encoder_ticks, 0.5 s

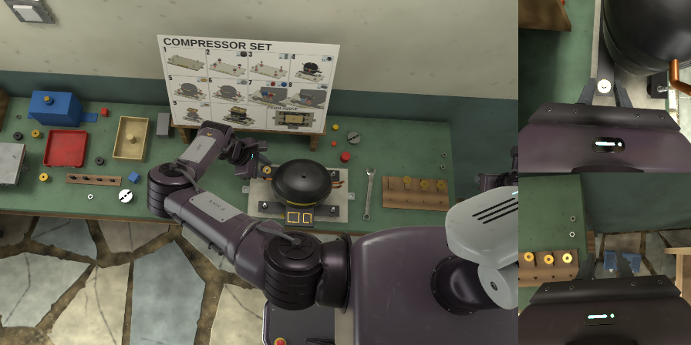R joints 77 73 -128 108 -19 -29 -72, 418 -355 100, 41 -4 -91, 1 -100 5, 38. L joints 55 54 -99 69 -39 28 -166, 433 276 48, -2 -58 -82, -100 4 0, 34. Torso joints 941. Base. Camera -15 275 1339, 32 2 -95, 5 -100 0
2920,2878,597,3272,1835,1713,1228,38,2669,2668,917,2836,1608,2372,157,34,941,0,0,2048

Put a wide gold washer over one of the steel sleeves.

2922,2882,598,3277,1832,1712,1228,38,2783,2675,735,2877,1719,2406,248,34,939,0,0,2048
